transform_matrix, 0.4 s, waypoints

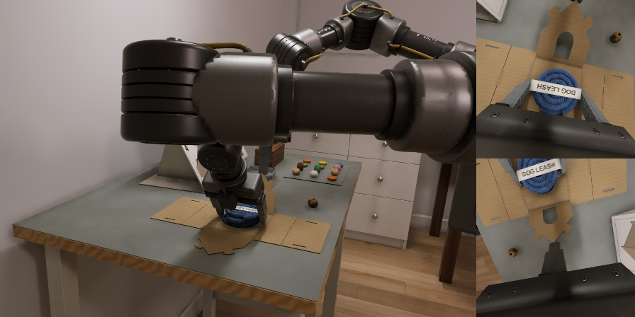R 549 -41 79, -3 15 -99, 98 20 0, 0. L 517 107 22, 12 -56 -82, -98 -20 0, 87. Camera 112 774 346, 51 -82 -25, -84 -54 4
right matrix: -0.201 0.979 -0.031 0.549 0.968 0.204 0.147 -0.041 0.150 -0.001 -0.989 0.079; gripper: 0.000
left matrix: 0.167 -0.979 0.117 0.517 -0.800 -0.204 -0.564 0.107 0.576 0.000 -0.818 0.022; gripper: 0.087

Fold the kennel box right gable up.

right matrix: -0.196 0.979 -0.057 0.547 0.939 0.204 0.277 -0.027 0.282 0.001 -0.959 0.086
left matrix: 0.168 -0.979 0.116 0.517 -0.803 -0.204 -0.560 0.107 0.572 0.001 -0.820 0.014; gripper: 0.082
